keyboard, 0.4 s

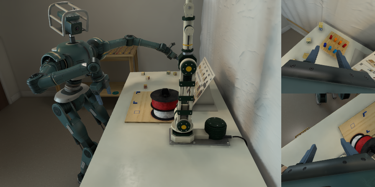R -228 519 1050, 10 97 23, 41 -25 88, 80. L 315 597 1892, 74 64 21, 27 -1 -96, 56. Base. Camera 786, -3 44 90, 100 6 0

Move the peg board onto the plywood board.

B -58 69 -5.8
